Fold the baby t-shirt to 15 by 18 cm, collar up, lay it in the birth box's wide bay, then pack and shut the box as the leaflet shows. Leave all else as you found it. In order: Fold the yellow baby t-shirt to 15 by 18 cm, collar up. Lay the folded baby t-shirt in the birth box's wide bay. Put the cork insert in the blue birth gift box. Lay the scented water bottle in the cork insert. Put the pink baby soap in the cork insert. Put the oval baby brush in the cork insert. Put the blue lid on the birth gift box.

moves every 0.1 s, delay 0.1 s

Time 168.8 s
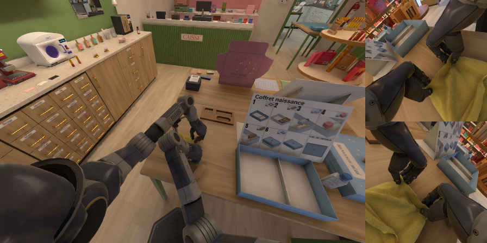C548 R511650325493599510599506512002t516534624i522551626m504552625r487548622l472549610e514622247 L518650350489599495420495560004t515469625i521449626m504450626r487453622l472451610e458607313 E514548

Lm500513493
Lt504461482i498522490
Li498523489
Rm503489495
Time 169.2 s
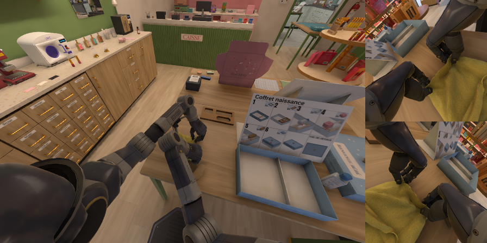C548 R511650326493599510599506512002t515534624i522551626m502551625r487547622l472549610e514622247 L518650350489599495420495560003t515468625i521450626m503450627r487453622l472451610e458607313 E514548

Lt505460481
hold
R501501499t504538481 L500501499
R500497499 L500497500
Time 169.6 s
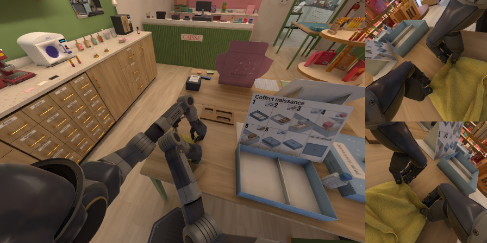C548 R511650326493599510599506512002t516534624i522551626m504552626r487547622l472549610e514622247 L518650350489599495420495560003t515468625i521450626m503451627r487453622l472451610e458607313 E514548

R499492499500501498500 L499492500499500499500
R497485499500501497500e490493503 L498485501498501497500
R496478498500500496500m501488494e485489502 L497479501498501496500
R495475499500499495500e483486501 L495476501498500496500
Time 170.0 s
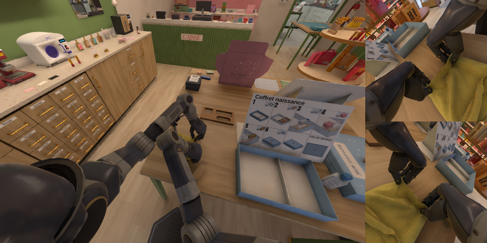C548 R510645325496599510599503511002t516535624i522551626m504552626r487547622l472549610e510619247 L517645350492599493420498560003t515468625i521450626m503450627r487453622l472451610e457606313 E514548

R495476500500499495500i496477489e483485501 L494476500497500497500
R495477501501499495500e483485501 L494477501497500497500
R495478501501499495500e484485501 L493478501497499497500
R493477501501498496500t504538481e484485500 L492476501497498496500
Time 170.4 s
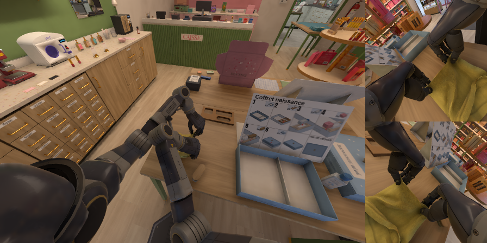C548 R508635326504599510599495513002t516535625i522551626m506552626r487547622l472549610e502612247 L515635351497599489420505560003t515468625i521450626m503450627r487453622l472451610e455604315 E514548

R493477501501497496500e485485499 L491476502498497496500
R493480500501497496500e486485498 L492478502498497497500
R495483500501497496500e487486498 L493482501498497498500e493494504
R497487500e490489498 L496486500498498498500e492494504
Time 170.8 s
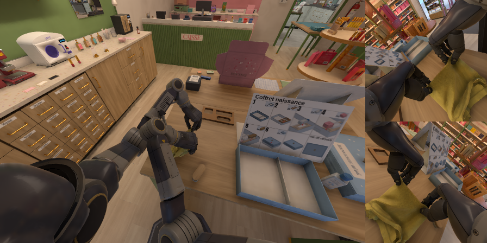C548 R505626327509599512598489516002t516535625i522551626m506552626r487547622l472549610e496606246 L511626352503599485418511556003t515468625i521450626m503450627r487453622l472451610e452603316 E514548

R498490500500499498500e493491499 L497491500499499498500e493495503
R499495500 L498496500499499499500e496497502
R499498499 L500498499
hold
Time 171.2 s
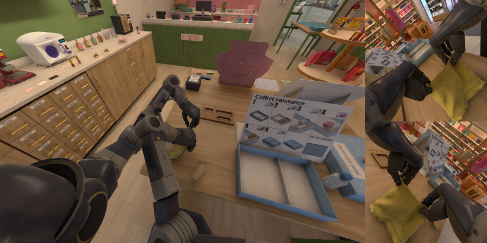C548 R504623327512599512597486518002t516535625i522551626m506552626r487547622l472549610e494604246 L510622352506598484417514555003t515468625i521450626m503450627r487453622l472451610e450601317 E514548

hold
hold
hold
R503494498501497499500 L500494499500498499500
R505488497501494498500 L499488499499495498500e492498501
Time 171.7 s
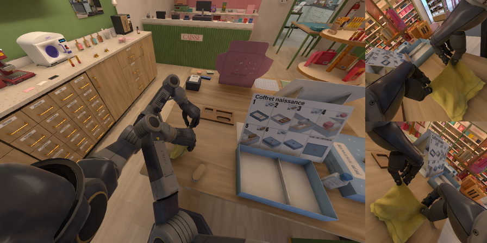C548 R505622327512598512597485519002t516535625i522551626m506552626r487547622l472549610e494604245 L510621352507598483417514554003t515468625i521450626m503450627r487453622l472451610e450601317 E514548

R507480496501491497500 L498480499499492497500e486496501
R508475496502489496500i496477488 L497475499498489497500e483496501
R509474495502488496500 L497474498498488496500e483498500
R510475495502488496500 L497476497498488496500e486501498
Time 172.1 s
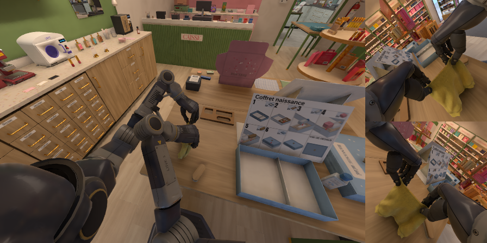C548 R508612326515597517592480534002t517535625i522552626m506552626r487547622l472549610e495606242 L509612352514598483411520540003t514468625i521450626m502450627r487453622l472451610e443600317 E514548

R511477496502488497500 L498478497498488496500
R511480498502488497500 L500480497499488496500
R511483498502488497500t503538481 L500483498499488497500
R512485497502488497500 L500487498499488497500
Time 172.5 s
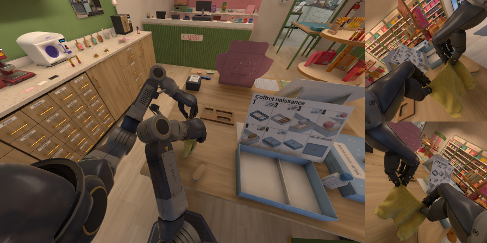C548 R512603326516596522583475550002t517535624i522552626m506552626r487547622l472549610e497609240 L508603351522596484406525523003t514468625i521450626m502449627r487453622l472451610e439602315 E514548

R514487497502487497500 L501488497500487497500
R515488498502487498500 L503488496500487498500
R515488498501488499500e503503497 L503489494500487498500
R516490499501488498500e503503498 L504489494500487498500
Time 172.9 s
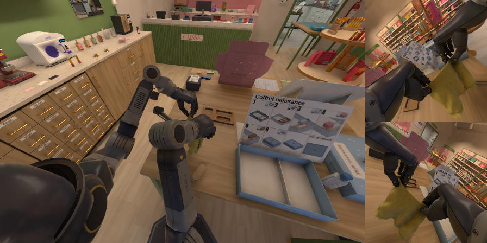C548 R518598326514595527571471564002t517536624i522553626m506552626r487547622l472549610e499611239 L509598350528595489404529504003t513467624i521450626m502449628r487453622l472451610e437606312 E514548

R516492500502487498500e504505499 L505490493500488498500
R517492501502487499500e505505502 L506492493500488498500
R517492501502488499500e504503504 L506492494500487498500
R518492500502488499500 L507492494500487498500
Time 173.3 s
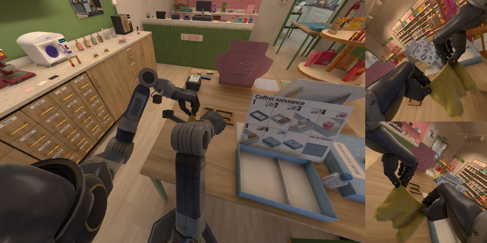C548 R525594327511594532557468576002t518536624i522553626m506552626r487547622l472549610e501613239 L512594348533594495406532485003t512467624i521450626m502449628r487453622l472451610e437610309 E514548

R517493500501487499500 L507493494500487498500
R517494500501487499500 L507493494501487499500t508461482
R517494500502487500500 L508494494501488499500
R518494501502487500500 L509496494501488499500
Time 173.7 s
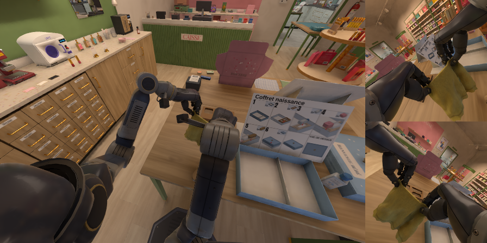C548 R532591328505594535540466585001t518536624i522553626m506551626r487547622l472549610e502613243 L515591346535593502412534468003t511467624i521450626m502448628r487453622l472451610e437612307 E514548

R519494501501488500500 L509496493500487499500
R519495501501488500500 L510495494500487499500
R519496502501487499500 L511496494501487499500
R520497503501487499500 L512497494501487500500m503516491
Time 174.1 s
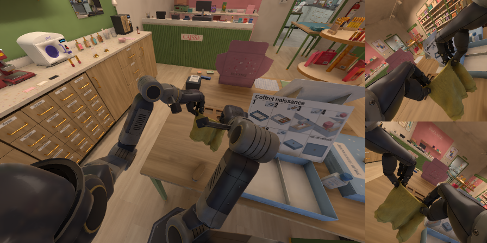C548 R540589329499593537523464591001t518536624i522553626m506551626r487547622l472549610e503611252 L519590344536593510420536451003t510467624i521450625m502448628r487453622l472451610e440614306 E514548

R521497503501487500500 L513496493501487500500i497522489e506498503
R521497504501487500500 L514496493501488499500
R521497504501487500500 L514496493501488499500
R521498503501487500500e513484535 L514497493501487499500
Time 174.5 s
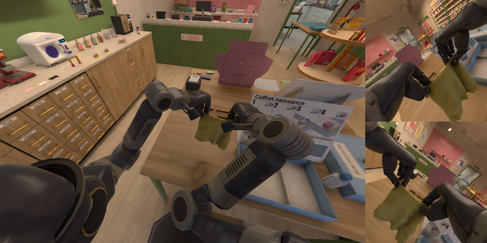C548 R548588331492592537505463593001t518536624i522553626m506551626r487547622l472549610e507606266 L525589342534592517431537437003t510466624i521451625m504447628r487453622l472451610e444613307 E514548

R519498503501489501500 L514498494501488500500
R516498503500490501500 L513498495500490500500
R512498502500492500500 L509498496500493500500
R508498501500495500500 L506498497501495500500
